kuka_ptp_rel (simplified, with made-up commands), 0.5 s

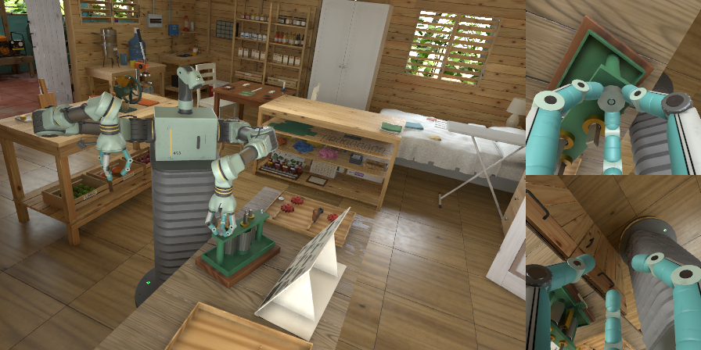R joints 115 54 -83 110 -122 142 22, 409 -285 328, 0 0 -100, -96 29 0, 46, tips 0 -31 147, 27 16 147, -27 15 146. L joints 105 12 -108 65 -101 100 -62, 602 68 183, 0 0 -100, 16 -99 0, 22, tips 0 18 146, 20 -9 146, -14 -10 145. Torso joints 427. Base. Camera 1612 -158 910, -85 30 -43, 28 95 10

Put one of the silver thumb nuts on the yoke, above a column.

R: GRIP(45.8)
L: PTP_REL {A1 1.12, A2 -0.05, A3 -2.52, A4 0.06, A5 3.07, A6 -1.89, A7 -63.84}
L: GRIP(6.9)
L: SET_index({index_x -1.8, index_y -1.2, index_z -0.5})
L: SET_middle({middle_x -0.9, middle_y 0.4, middle_z 1.4})
